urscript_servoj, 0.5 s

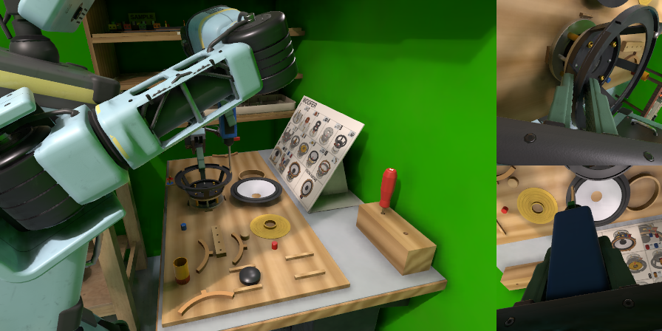R joints 132 11 -90 96 -85 96 -76, 467 -3 295, 27 -9 -96, 35 94 0, 42. L joints 88 51 -77 96 -60 72 14, 449 161 99, -27 -66 -70, -26 -65 72, 14. Torso joints 455. Base. Camera 72 -657 505, 52 75 -42, 81 -58 -3
servoj([2.3027, 0.1944, -1.5711, 1.6701, -1.4790, 1.6732, -1.3248]) # right
rq_move(158) # right
servoj([1.5375, 0.8880, -1.3477, 1.6792, -1.0524, 1.2562, 0.2371]) # left
rq_move(222) # left
set_torso([0.455])
set_base([0.000, 0.000, 0.0000])

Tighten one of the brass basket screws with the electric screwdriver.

servoj([2.2317, 0.0644, -1.6230, 1.6824, -1.5428, 1.6116, -1.1839]) # right
rq_move(181) # right
servoj([1.5412, 0.8878, -1.3516, 1.6847, -1.0636, 1.2549, 0.2459]) # left
rq_move(255) # left
set_base([0.000, 0.000, 0.0002])
